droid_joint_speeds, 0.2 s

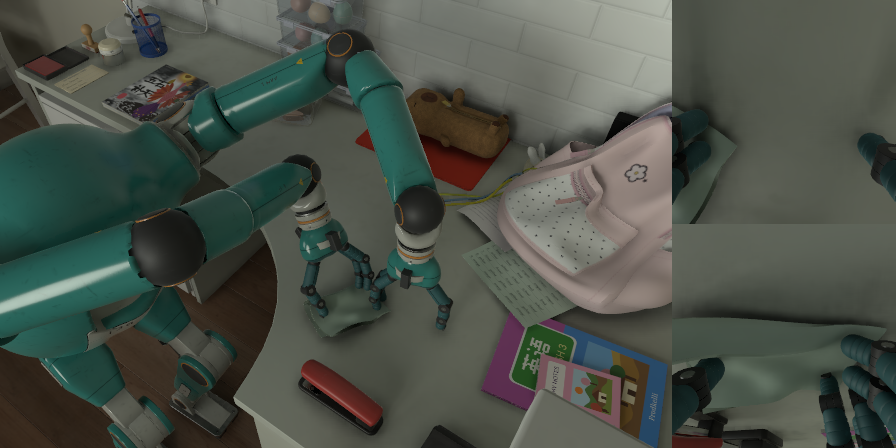R joints 153 -3 -98 73 93 -84 30, 428 222 25, 49 -16 -85, 25 97 -4, 78, tips 0 -49 145, 12 45 147, -12 47 147. L joints -27 141 53 96 -63 64 46, 541 264 20, 6 -5 -100, 99 12 6, 99, tips 0 59 146, 12 -57 147, -12 -57 147. Torso joints 269. Camera 754 -259 829, -40 56 -73, 82 57 -1

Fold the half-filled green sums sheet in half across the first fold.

[-0.02, -0.10, 0.01, -0.18, 0.08, -0.12, 0.23, 0.33, 0.000, 0.000, 0.000, 0.000, 0.009, -0.004, 0.000, 0.000, 0.000, 0.00, 0.00, 0.00, 0.00, 0.00, 0.00, 0.00, 0.33, 0.000, 0.000, 0.000, 0.000, 0.000, 0.000, 0.000, 0.000, 0.000, 0.000]
